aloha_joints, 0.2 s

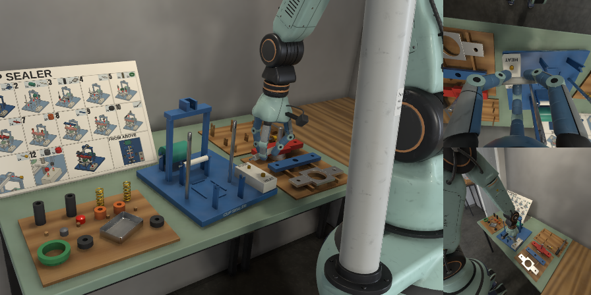R joints 3 14 133 1 24 -68, 333 -19 133, 2 0 -100, 44 90 1, 22, tips 0 -20 145, 18 11 147, -14 9 150. Torso joints 280. Base. Camera -325 650 571, 71 -57 -43, -60 -80 7
[0.053, 0.240, 2.329, 0.018, 0.423, -1.181, 0.16, 0.000, -0.020, 0.145, 0.018, 0.011, 0.147, -0.014, 0.009, 0.150, 0.280, 0.000, 0.000, 0.000]

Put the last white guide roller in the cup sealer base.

[-0.043, 0.242, 2.343, -0.011, 0.420, -1.066, 0.05, 0.000, -0.019, 0.145, 0.016, 0.012, 0.147, -0.012, 0.007, 0.148, 0.280, 0.000, 0.000, 0.000]
